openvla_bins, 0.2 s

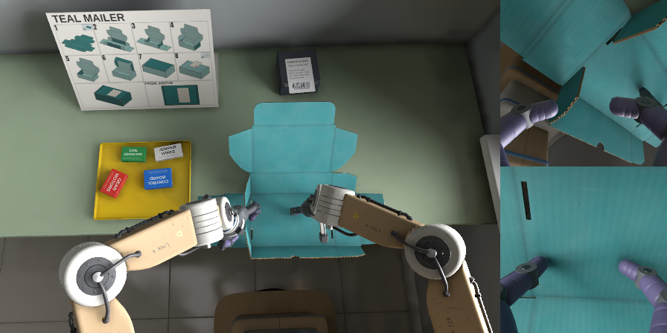R 174 127 1103, -1 21 98, -100 3 -1, 72, tips 0 -45 146, 0 44 146. L -14 157 1012, 26 25 93, 65 -76 3, 47, tips 0 32 130, 0 -31 130. Base. Camera 1930, 0 -30 -96

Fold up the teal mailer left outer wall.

128 128 128 128 128 128 148 128 128 128 128 128 128 116 128 129 137 117 106 93 128 128 128 128 128 128 128 128 128
